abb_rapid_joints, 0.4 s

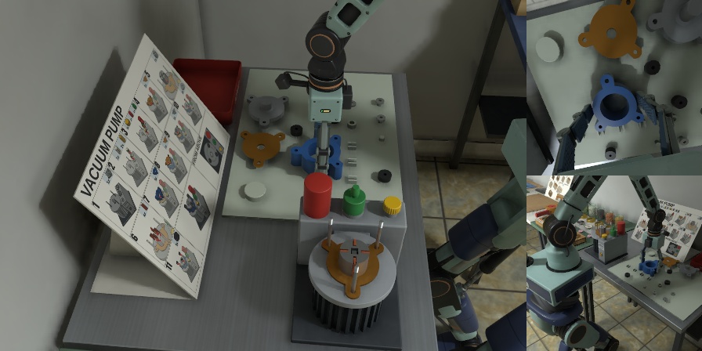R joints 23 35 -4 114 4 31 -22, 429 -197 40, 0 0 -100, -13 -99 0, 94. Torso joints 351. Base. Camera 602 641 873, -4 -68 -73, -100 9 -2
MoveAbsJ [23.3,34.9,-3.6,113.9,4.3,31.2,-22.5], vmax, fine, tool0;
g_MoveTo 94.0;
Set_torso [351.0];
Set_base [0.0,0.0,0.0];

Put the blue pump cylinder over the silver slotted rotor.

g_MoveTo 53.9;
Set_base [0.1,0.0,0.0];
